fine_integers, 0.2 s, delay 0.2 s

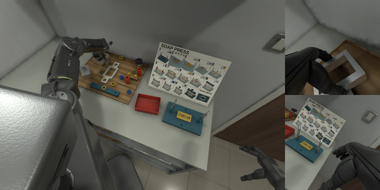R 543 -186 251, -10 26 -96, 72 68 11, 81, tips 13 -10 103, 18 89 104, 3 90 105, -11 90 102, -24 88 86. L 310 796 46, 15 9 -99, 51 -86 0, 68, tips 12 0 105, 20 -81 106, 5 -81 105, -8 -34 50, -18 -33 45. Base. Camera 187 -57 753, 29 47 -83, 88 -47 4
54282,-18579,25061,-11355,-27042,-3053,8060,1259,-1035,10330,1773,8902,10426,334,8951,10525,-1052,8993,10217,-2365,8786,8575,31033,79590,4557,-29774,-8115,-2557,6825,1228,12,10498,2036,-8065,10574,547,-8081,10517,-824,-3384,5043,-1796,-3335,4534,0,0,0

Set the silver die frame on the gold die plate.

54225,-18693,25066,-11352,-27034,-3086,8060,1253,-1026,10332,1776,8898,10428,330,8947,10526,-1056,8989,10218,-2367,8783,8577,32001,77221,13011,-30448,-5723,-2709,5331,1467,-3312,10203,1924,-6297,10661,512,-6441,10347,-823,-3435,4824,-1783,-3432,4348,10,-17,-1
